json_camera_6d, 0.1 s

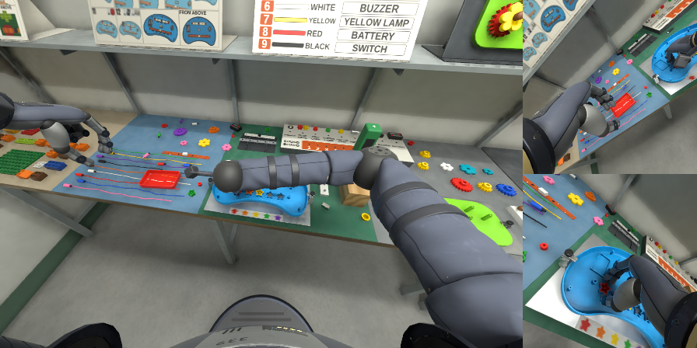R -76 46 611, -2 63 78, 13 -77 63, 29, tips 15 25 125, 24 69 126, 6 68 126, -10 41 62, -22 40 56. L -360 -44 390, 0 66 75, -24 73 -64, 25, tips 16 -26 125, 24 -67 125, 7 -67 126, -10 -40 66, -21 -39 60. Base. Head 0 49. Camera 534, 0 -66 -75
{"right": {"position": [-0.076, 0.046, 0.611], "rotation": [-0.991, -0.116, 0.064, 0.130, -0.768, 0.627], "gripper": 0.029, "thumb": [0.015, 0.025, 0.125], "index": [0.024, 0.069, 0.126], "middle": [0.006, 0.068, 0.126], "ring": [-0.010, 0.041, 0.062], "little": [-0.022, 0.040, 0.056]}, "left": {"position": [-0.360, -0.044, 0.390], "rotation": [0.970, 0.184, -0.158, -0.243, 0.731, -0.638], "gripper": 0.025, "thumb": [0.016, -0.026, 0.125], "index": [0.024, -0.067, 0.125], "middle": [0.007, -0.067, 0.126], "ring": [-0.010, -0.040, 0.066], "little": [-0.021, -0.039, 0.060]}, "base": [0.000, 0.000, 0.000], "head": [0.000, 0.851]}

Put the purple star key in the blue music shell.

{"right": {"position": [-0.076, 0.046, 0.612], "rotation": [-0.991, -0.116, 0.064, 0.130, -0.768, 0.627], "gripper": 0.029, "thumb": [0.015, 0.024, 0.125], "index": [0.024, 0.069, 0.126], "middle": [0.006, 0.069, 0.126], "ring": [-0.010, 0.041, 0.064], "little": [-0.021, 0.039, 0.059]}, "left": {"position": [-0.360, -0.044, 0.390], "rotation": [0.970, 0.184, -0.158, -0.243, 0.731, -0.638], "gripper": 0.026, "thumb": [0.016, -0.025, 0.125], "index": [0.024, -0.067, 0.125], "middle": [0.007, -0.066, 0.126], "ring": [-0.010, -0.040, 0.066], "little": [-0.021, -0.039, 0.059]}, "base": [0.000, 0.000, 0.000], "head": [0.002, 0.848]}
